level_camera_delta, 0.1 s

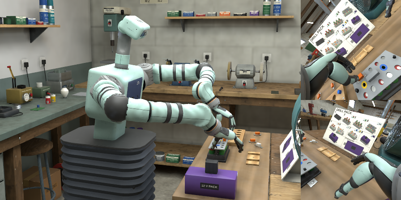R 282 444 1405, 7 86 50, 99 0 -14, 81, tips 13 -10 103, 18 89 104, 3 90 105. L 321 444 1635, 4 100 -4, -96 5 28, 17, tips 12 -25 104, 18 -54 105, 4 -54 106. Base. Camera 542, 0 18 98, 100 0 0

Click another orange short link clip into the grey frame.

R500500500 L507497506t500500500i500500500m500500500 B500500500
